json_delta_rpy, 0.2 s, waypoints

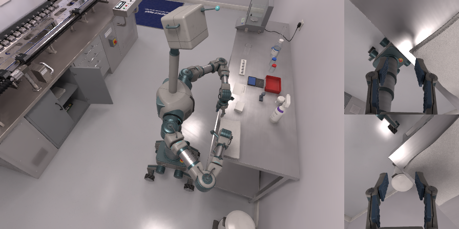R 354 -161 957, -1 -1 -100, 67 74 -2, 50. L 333 172 955, 1 0 -100, 68 -73 1, 50. Base. Camera 190 -815 2213, -14 57 -81, 97 24 0

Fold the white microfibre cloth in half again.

{"right": {"position": {"x": 31.4, "y": 20.9, "z": 19.0}, "rotation": {"roll": -0.6, "pitch": 1.2, "yaw": 6.8}}, "left": {"position": {"x": 0.5, "y": 1.5, "z": 13.2}, "rotation": {"roll": -0.9, "pitch": -0.6, "yaw": -6.2}}, "base": {"forward": -0.2, "left": 0.1, "turn_left": 0.0}}
